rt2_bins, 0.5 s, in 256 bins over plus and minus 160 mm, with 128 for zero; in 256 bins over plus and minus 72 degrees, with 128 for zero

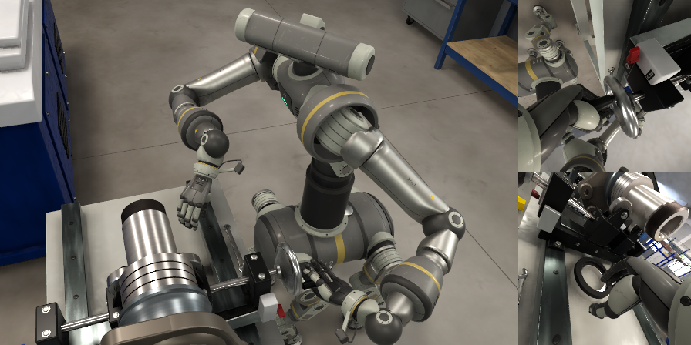R 525 187 125, 14 16 -98, 63 75 21, 42, tips 13 12 105, 18 66 106, 3 66 105, -10 68 102, -23 69 92. L 337 437 171, 46 -77 45, 1 51 86, 0, tips 16 -47 100, 20 -50 107, 6 -38 104, -10 -38 102, -23 -40 92. Camera 679 948 1006, -28 -68 -68, -94 33 6

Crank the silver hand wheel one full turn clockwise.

0 128 128 128 128 128 128 122 128 128 128 128 128 128 128 128 128 128 128 128 128 128 128 128 105 164 128 128 128 255 128 128 128 128 128 128 128 128 128 128 128 128 128 128 128
